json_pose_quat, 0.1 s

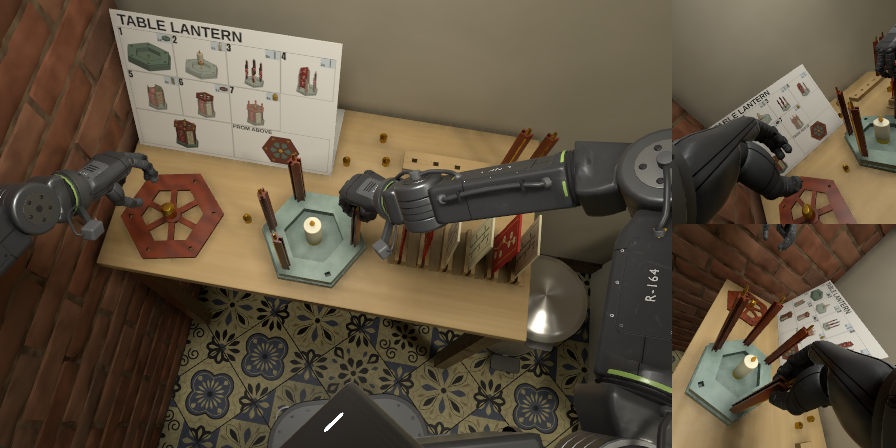R 485 -42 190, 0 0 -100, 71 70 0, 10, tips 13 28 105, 20 49 105, 5 53 105, -8 34 53, -18 33 48. L 532 299 260, 3 -27 -96, -88 45 -15, 30, tips 12 -18 105, 20 -60 105, 6 -61 105, -8 -34 55, -18 -33 50. Base. Camera 151 25 1063, 34 -3 -94, -9 -100 0
{"right": {"position": [0.485, -0.042, 0.190], "rotation": [0.001, 0.385, 0.923, 0.002], "gripper": 0.010, "thumb": [0.013, 0.028, 0.105], "index": [0.020, 0.049, 0.105], "middle": [0.005, 0.053, 0.105], "ring": [-0.008, 0.034, 0.053], "little": [-0.018, 0.033, 0.048]}, "left": {"position": [0.532, 0.299, 0.260], "rotation": [0.058, 0.510, -0.849, 0.126], "gripper": 0.030, "thumb": [0.012, -0.018, 0.105], "index": [0.020, -0.060, 0.105], "middle": [0.006, -0.061, 0.105], "ring": [-0.008, -0.034, 0.055], "little": [-0.018, -0.033, 0.050]}, "base": [0.000, 0.000, 0.000]}

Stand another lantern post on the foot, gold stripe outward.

{"right": {"position": [0.485, -0.043, 0.188], "gripper": 0.000, "thumb": [0.013, 0.031, 0.105], "index": [0.020, 0.047, 0.105], "middle": [0.005, 0.052, 0.105], "ring": [-0.009, 0.034, 0.052]}, "left": {"gripper": 0.029, "thumb": [0.012, -0.019, 0.105], "ring": [-0.008, -0.033, 0.055]}}
